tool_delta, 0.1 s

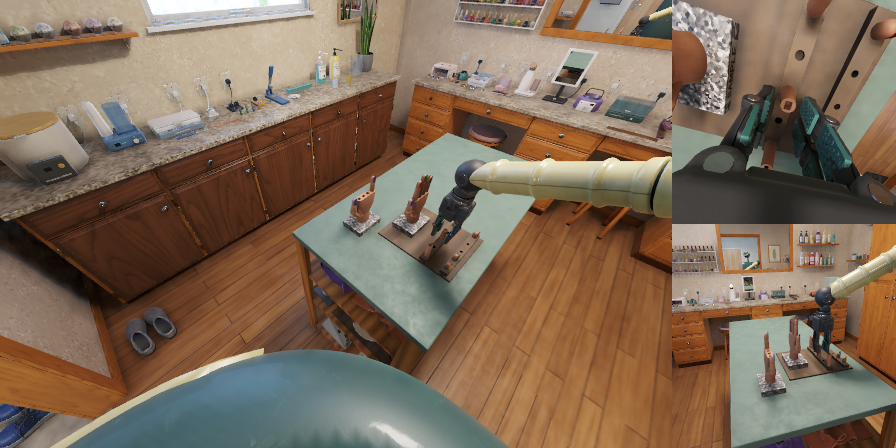R 361 612 559, -2 100 2, 69 3 -72, 34. Base. Camera 685, 0 72 70, 100 0 0

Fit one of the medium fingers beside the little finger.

R500501507500500500500 B500500500
